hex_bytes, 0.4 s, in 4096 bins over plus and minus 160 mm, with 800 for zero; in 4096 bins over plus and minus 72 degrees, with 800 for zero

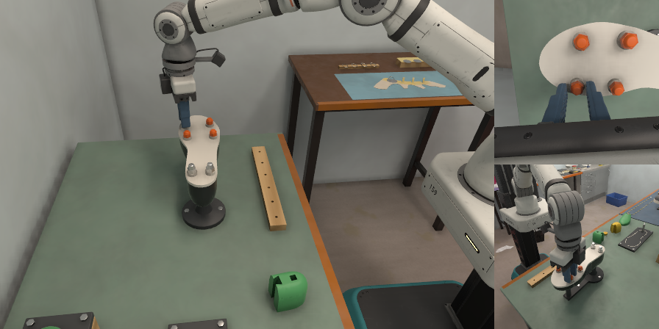R -138 467 779, 0 100 1, 30 1 -96, 24. Camera 1404, 1 61 79, 100 -2 0

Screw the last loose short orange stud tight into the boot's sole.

8018008008037F027BC7A
